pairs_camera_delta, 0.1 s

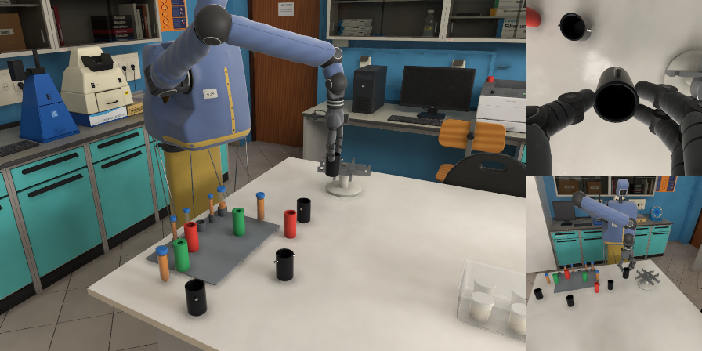R 263 -84 1545, 2 92 39, 30 -38 88, 44, tips 0 -33 176, 15 33 178, -15 34 178. Base. Camera 1666, -2 -93 -38

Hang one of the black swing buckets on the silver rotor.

position x=+31 y=-16 z=+55 rotation rx=+0.5 ry=-1.2 rz=-0.8 grip=-15 thumb thumb_x=+0 thumb_y=+25 thumb_z=-8 index index_x=+0 index_y=-19 index_z=-5 middle middle_x=+0 middle_y=-21 middle_z=-6 | base forward=+0 left=+0 turn_left=+0.0
